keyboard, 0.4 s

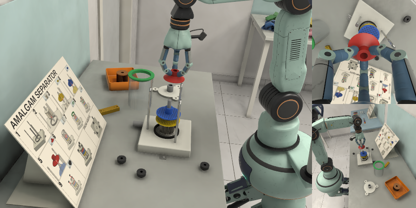R 92 422 940, 0 100 1, -10 1 -99, 21, tips 0 -20 145, 16 9 144, -14 8 144. Base. Camera 685, 4 51 86, 100 -7 0

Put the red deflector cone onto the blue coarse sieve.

> a6 f58 s17 x15
